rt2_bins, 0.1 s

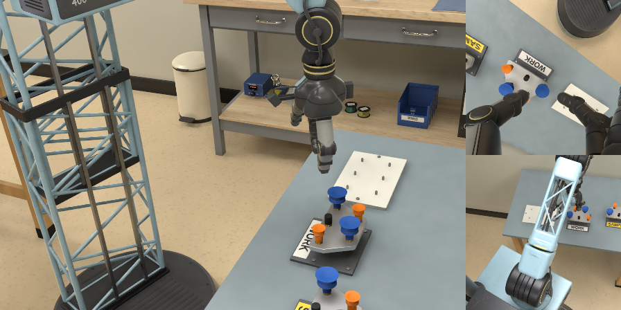R 661 143 1054, 0 0 -100, -77 64 0, 50, tips 0 -38 175, 30 125 157, 0 35 178, -30 124 157. Camera 1327 -689 1709, -64 57 -52, 70 71 -8

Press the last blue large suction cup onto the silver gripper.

0 120 120 133 128 128 128 172 128 128 128 128 128 128 128 128 128 128 128 128
